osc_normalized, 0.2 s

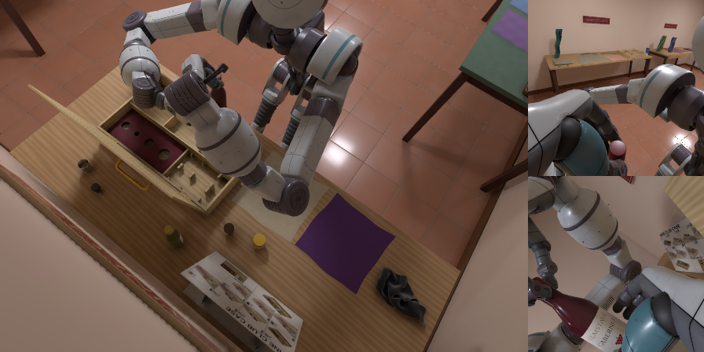R 407 -51 1216, -79 62 0, 62 79 0, 68, tips 21 14 153, 30 103 155, 6 102 155. L 402 -43 1352, -56 16 -81, 30 95 -1, 18, tips 22 -40 152, 28 -80 154, 6 -77 153. Base. Camera 906 425 2197, -36 -18 -91, -59 80 8

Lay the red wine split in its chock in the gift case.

[0.000, 0.000, 0.000, 0.000, 0.000, 0.000, 0.02, 0.000, 0.019, 0.000, 0.000, -0.030, 0.000, 0.000, -0.019, 0.000, 0.000, 0.000, 0.000, 0.000, 0.000, 0.000, 0.95, 0.000, 0.000, 0.000, 0.000, 0.000, 0.000, 0.000, 0.000, 0.000, 0.000, 0.000, 0.000]
